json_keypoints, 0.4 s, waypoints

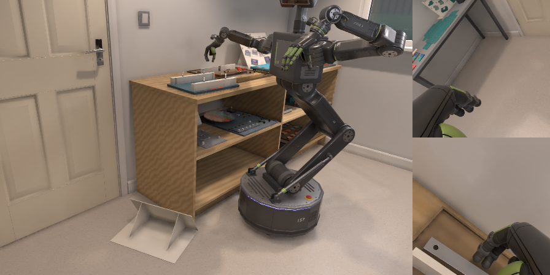R 270 -712 920, 1 0 -100, 51 -86 0, 34, tips 15 22 124, 23 71 125, 6 71 126, -10 40 66, -22 39 59. L 281 431 1058, 0 0 -100, -100 0 0, 96, tips 15 12 123, 21 -106 124, 4 -106 125, -13 -107 122, -28 -104 102. Base. Camera 1008 1546 1254, -29 -88 -37, -96 29 3
{"right": {"points": [268.8, -712.0, 1039.7, 255.9, -689.1, 919.6, 283.4, -735.2, 919.9], "thumb": [15.1, 22.3, 124.2], "index": [23.3, 70.9, 125.5], "middle": [6.3, 71.0, 125.5], "ring": [-9.9, 40.4, 65.7], "little": [-21.6, 39.3, 59.5]}, "left": {"points": [281.2, 430.0, 1177.8, 223.2, 430.6, 1057.8, 339.2, 430.5, 1057.8], "thumb": [15.1, 12.0, 123.1], "index": [21.1, -105.7, 124.2], "middle": [4.0, -106.2, 125.3], "ring": [-12.5, -106.9, 121.5], "little": [-28.1, -104.4, 102.2]}, "base": [0.0, 0.0, 0.000]}

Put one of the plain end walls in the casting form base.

{"right": {"points": [267.7, -715.5, 1029.7, 254.9, -692.8, 909.6, 282.1, -739.1, 909.9], "thumb": [15.7, 22.0, 124.2], "index": [23.0, 71.8, 125.5], "middle": [5.7, 70.9, 125.4], "ring": [-10.0, 40.6, 65.6], "little": [-21.2, 39.1, 58.9]}, "left": {"points": [282.5, 431.2, 1177.4, 224.3, 431.0, 1057.4, 340.3, 431.0, 1057.3]}, "base": [0.2, 0.1, 0.000]}
